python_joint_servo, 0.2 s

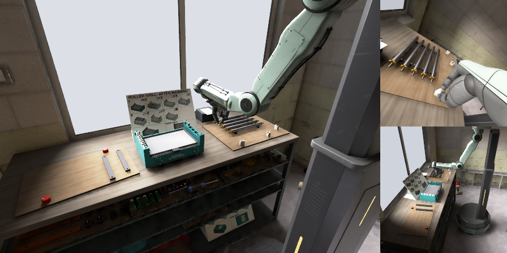R joints -13 22 74 -36 -109 106, 589 -4 127, 0 0 -100, -19 -98 0, 0, tips 19 45 148, 22 68 150, 8 54 76, -13 52 68. Torso joints 767. Base. Camera -350 574 633, 83 -34 -44, -38 -92 -1
arm.servo_j([-0.232, 0.378, 1.300, -0.625, -1.910, 1.854])
arm.gripper.move(0.000)
arm.move_thumb(0.019, 0.045, 0.148)
arm.move_index(0.022, 0.068, 0.150)
arm.move_middle(0.008, 0.054, 0.076)
arm.move_ring(-0.013, 0.052, 0.068)
torso.move(0.767)
base.move(0.000, 0.000, 0.000)

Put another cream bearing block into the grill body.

arm.servo_j([-0.303, 0.425, 1.250, -0.616, -1.934, 1.894])
arm.gripper.move(0.001)
arm.move_thumb(0.021, 0.051, 0.146)
arm.move_index(0.023, 0.060, 0.147)
arm.move_ring(-0.013, 0.051, 0.068)
